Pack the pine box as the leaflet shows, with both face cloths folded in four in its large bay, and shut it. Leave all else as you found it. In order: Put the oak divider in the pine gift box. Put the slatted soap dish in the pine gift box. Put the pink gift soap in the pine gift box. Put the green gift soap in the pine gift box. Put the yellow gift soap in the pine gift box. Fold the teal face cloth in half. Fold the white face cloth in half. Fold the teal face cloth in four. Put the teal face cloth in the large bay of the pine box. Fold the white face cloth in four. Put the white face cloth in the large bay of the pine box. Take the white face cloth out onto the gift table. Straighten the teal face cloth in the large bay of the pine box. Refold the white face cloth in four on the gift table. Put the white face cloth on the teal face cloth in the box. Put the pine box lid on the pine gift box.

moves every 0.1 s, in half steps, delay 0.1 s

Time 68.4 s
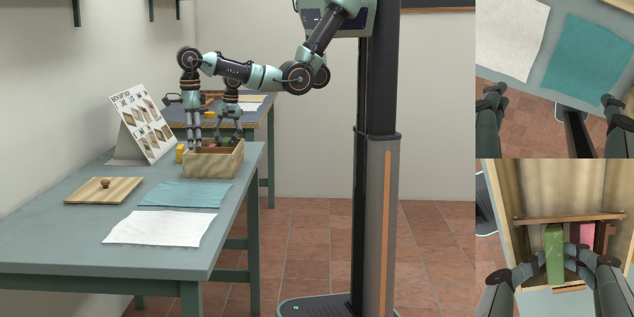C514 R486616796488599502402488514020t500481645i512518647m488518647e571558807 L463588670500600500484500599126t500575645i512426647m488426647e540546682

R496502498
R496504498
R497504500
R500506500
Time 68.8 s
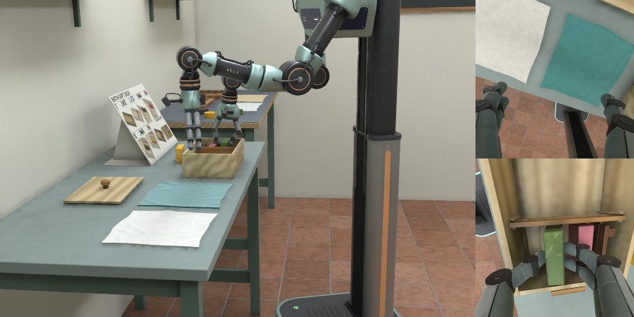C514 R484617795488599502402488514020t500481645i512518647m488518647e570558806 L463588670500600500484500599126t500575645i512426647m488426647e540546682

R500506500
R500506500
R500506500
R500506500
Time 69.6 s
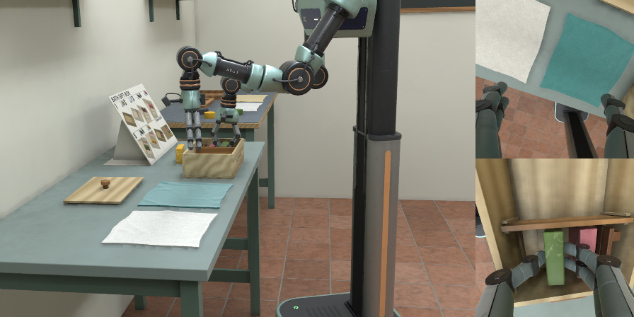C514 R484620795488599502402488514020t500481645i512518647m488518647e569558806 L463588670500600500484500599126t500575645i512426647m488426647e540546682

hold
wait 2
Rt500506498i500494498m500495498
Rt500501500i500499500m500499500
Rt500498500i500502500m500502500
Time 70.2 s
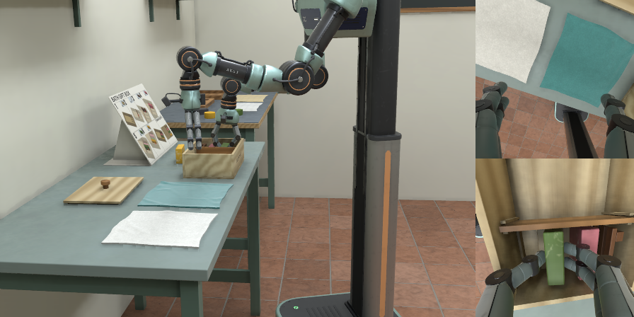C514 R484621795488599502402488514020t500481645i512518647m488518647e569558806 L463588670500600500484500599126t500575645i512426647m488426647e540546682

Rt500498500i500503500m500503500
Rt500498500i500503500m500503500
hold
Rt500499500
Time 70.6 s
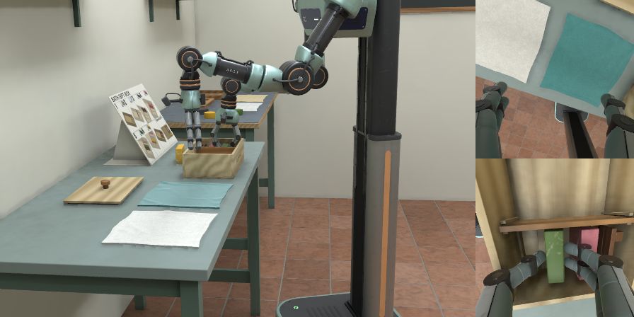C514 R484621795488599502402488514026t500478645i512521647m488521647e569558806 L463588670500600500484500599126t500575645i512426647m488426647e540546682

hold
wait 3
R501500502
R502500503
hold
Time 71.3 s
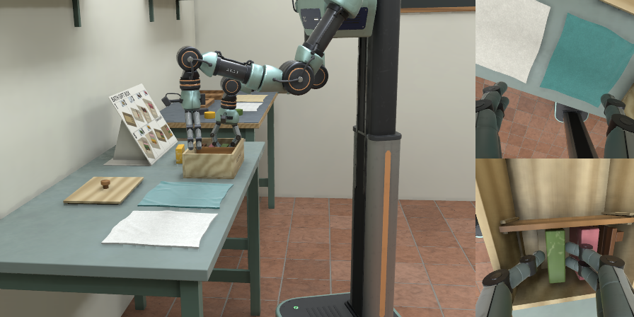C514 R484621795488599502402488514028t500477646i512522647m488522647e569558806 L463588670500600500484500599126t500575645i512426647m488426647e540546682

hold
hold
R500486500
R500472500i500501500m500501500
R501458502
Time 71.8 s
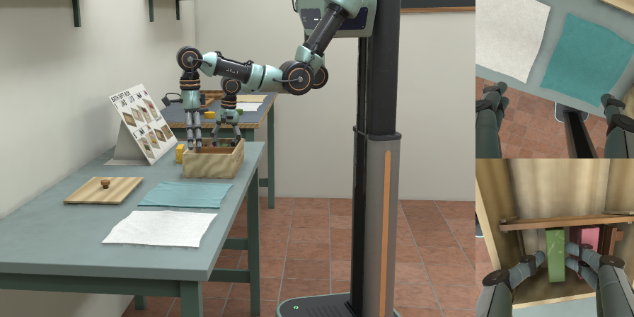C514 R484620795488599502402488514028t500477646i512522647m488522647e569558807 L463588670500600500484500599126t500575645i512426647m488426647e540546682

R501448502t500498500i500502500m500502500
R497444502
R491446502499500498500t500497500i500502500m500502500
R476454505499498496500
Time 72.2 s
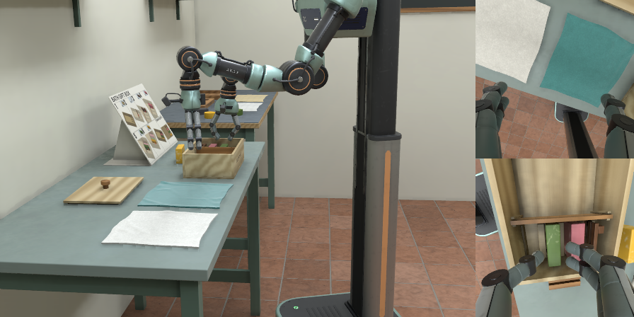C514 R483610796488599502402487514030t500476646i512524647m488524647e569558807 L463588670500600500484500599126t500575645i512426647m488426647e540546682

R460462510498496491500t500498500i500502500m500502500
R451472515499496488500
R449482519500496490500t500498500
R451490518500496493500t500499500
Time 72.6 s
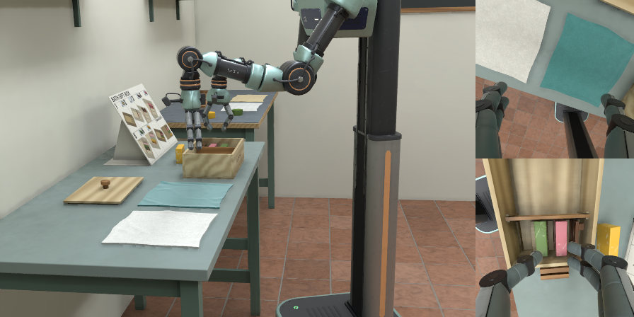C514 R475602798493600501401493512035t500474646i512525647m488525647e557558810 L463588670500600500484500599126t500575645i512426647m488426647e540546682

R453494514499496496500t500499500m500501500
R451496515499496496500
R449498516499496498500
R448500517500496500500
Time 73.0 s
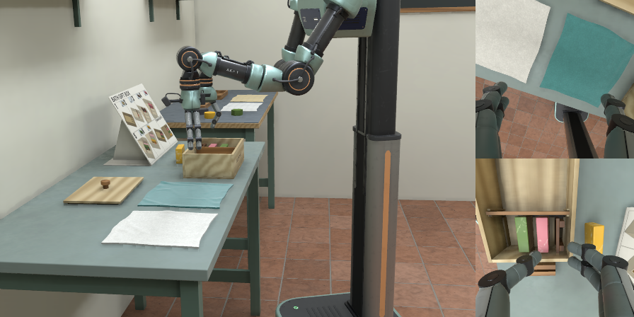C514 R464601801498600501400498509036t500473646i512526647m488526647e543555813 L463588670500600500484500599126t500575645i512426647m488426647e540546682

R450502513499496498500t500499500i500501500
R451504512499496498500
R448504512500496500500
R448504512500496500500
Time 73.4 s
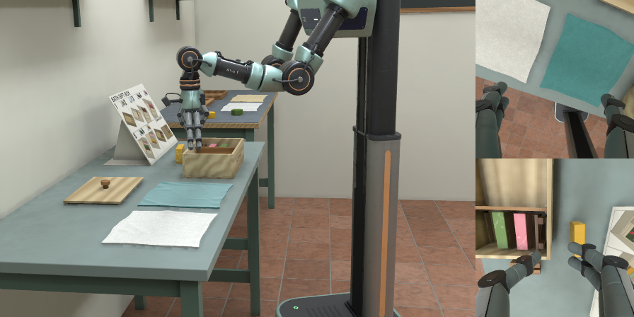C514 R453602804500600500400500506037t500472646i512526647m488527647e532551814 L463588670500600500484500599126t500575645i512426647m488426647e540546682

R451508512
R461522512
R472534509
R485532507
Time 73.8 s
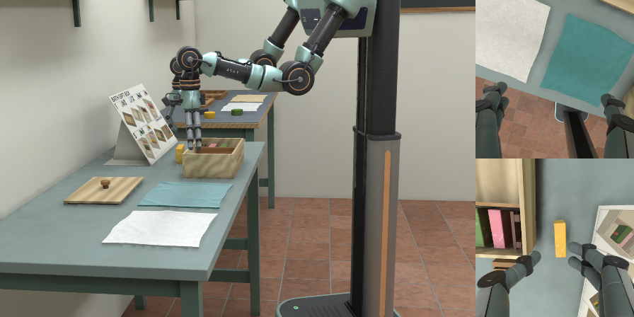C514 R442605807501600500400501504038t500472646i512527647m488527647e521546814 L463588670500600500484500599126t500575645i512426647m488426647e540546682

R494522502
R500512500
hold
hold
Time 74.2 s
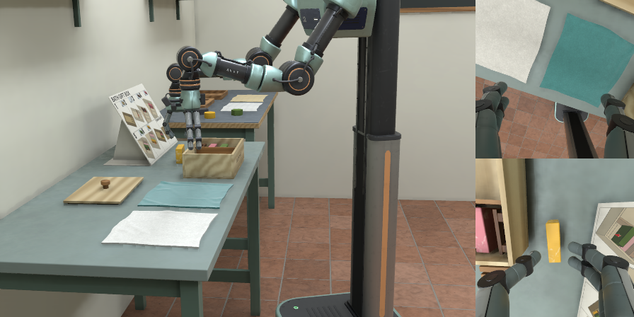C514 R440611807500600500400500504038t500472646i512527647m488527647e519544813 L463588670500600500484500599126t500575645i512426647m488426647e540546682

R503506500
R503514500t500501500
R503520498
R502522496500498500500i500499500m500499500
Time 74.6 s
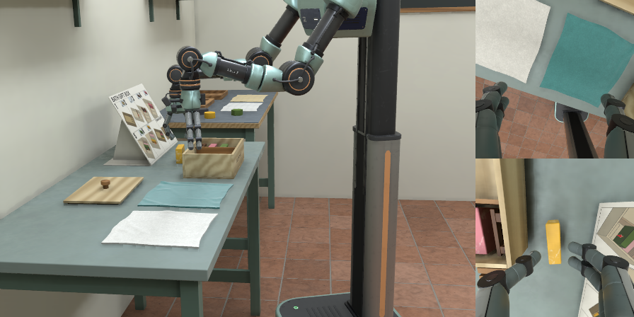C514 R440613808500600500400500504038t500472646i512527647m488527647e519544813 L463588670500600500484500599126t500575645i512426647m488426647e540546682

R502524496
R502524496
R503526498
R504526499t500501500
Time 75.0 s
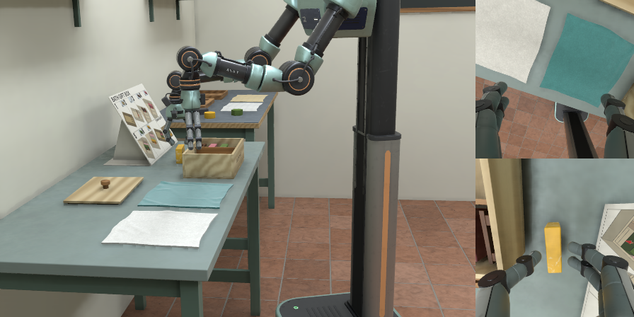C514 R440618807500600500400500503036t500473646i512526647m488526647e517543811 L463588670500600500484500599126t500575645i512426647m488426647e540546682

R504520499
R504512499
R503504500
hold
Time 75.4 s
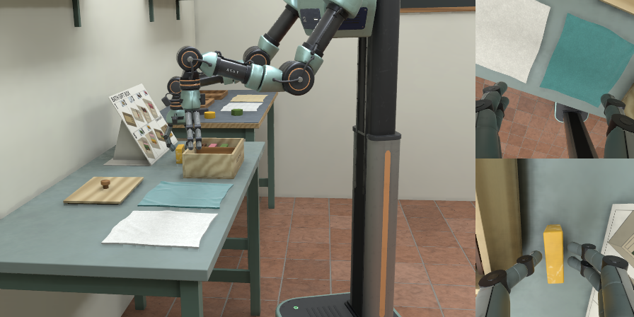C514 R440623806500600500400500503035t500473646i512526647m488526647e516542811 L463588670500600500484500599126t500575645i512426647m488426647e540546682

hold
hold
Rt500505500i500494500m500494500
hold
Rt500505500i500494500m500494500
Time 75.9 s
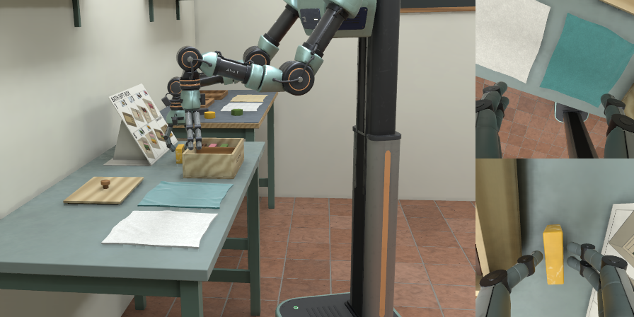C514 R440624807500600500400500503031t500476646i512524647m488523647e516542811 L463588670500600500484500599126t500575645i512426647m488426647e540546682

Rt500505500i500494500m500494500
Rt500505500i500494500m500494500
Rt500501500i500494500m500497500
Rt500505498i500496498m500496498
Rt500510496i500493497m500493497
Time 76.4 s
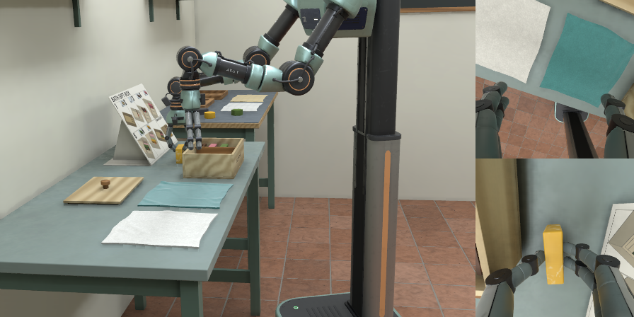C514 R440624807500600500400500503022t500479646i512518648m488518648e516542811 L463588670500600500484500599126t500575645i512426647m488426647e540546682

Rt500515494i500490496m500490496
Ri500490496
Ri500489496m500490496
hold
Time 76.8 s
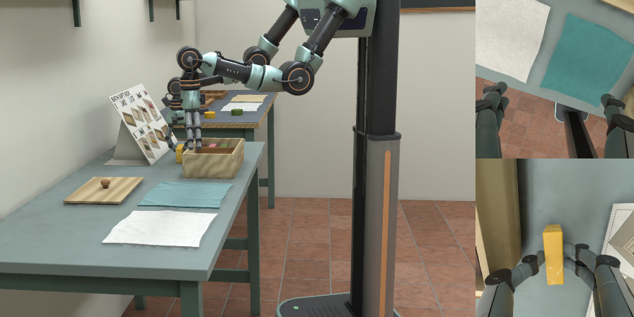C514 R440624807500600500400500503020t500480645i512517647m488517646e516542811 L463588670500600500484500599126t500575645i512426647m488426647e540546682

hold
R502494499
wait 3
R503484500
R503470500
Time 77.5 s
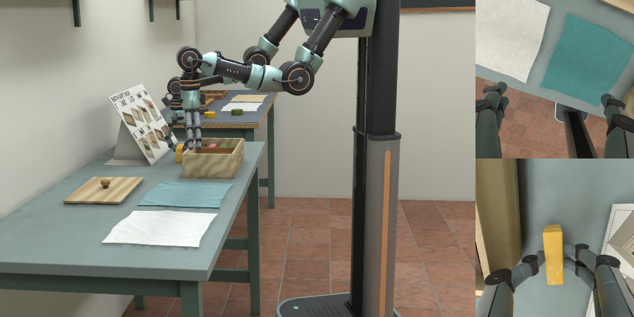C514 R440623806500600500400500503020t500480645i512517647m488517646e516542811 L463588670500600500484500599126t500575645i512426647m488426647e540546682

R504458502
R504452502
R504448502
R506448501500502500500
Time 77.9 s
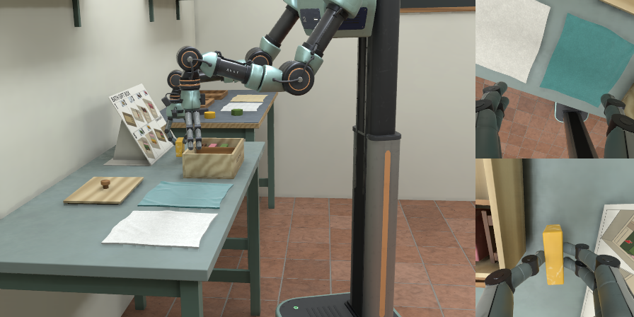C514 R440616807500600500400500503020t500480645i512517647m488517646e519544812 L463588670500600500484500599126t500575645i512426647m488426647e540546682

R508450497
R508450494500504500500
R509450496500504500500
R515450493502506499500
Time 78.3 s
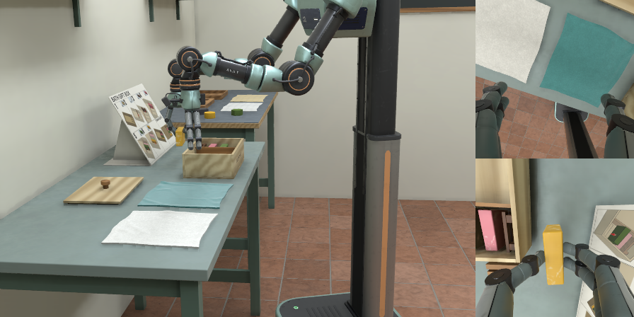C514 R441605806500600500400500505020t500480645i512517647m488517646e521545813 L463588670500600500484500599126t500575645i512426647m488426647e540546682

R528464491502506499500
R540478490500506500500
R547484486499506498500
R551486484499506498500
